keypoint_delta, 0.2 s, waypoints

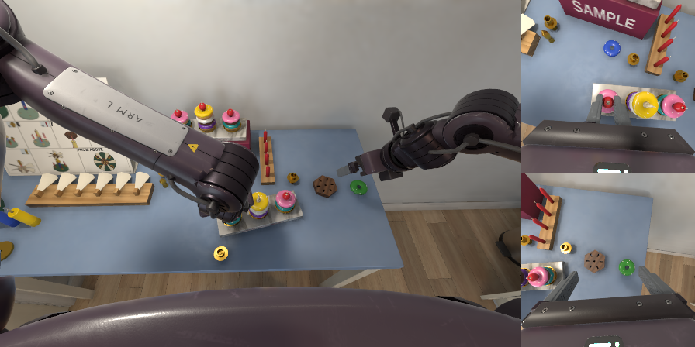R 266 483 341, -11 90 41, 97 1 26, 110. L -84 515 256, -11 91 41, 97 0 25, 19. Base. Head -2 56. Camera 637, 0 83 56, 100 0 0

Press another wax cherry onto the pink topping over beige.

R500500500500501499500500499 L501505500493501497507501501 B500500500
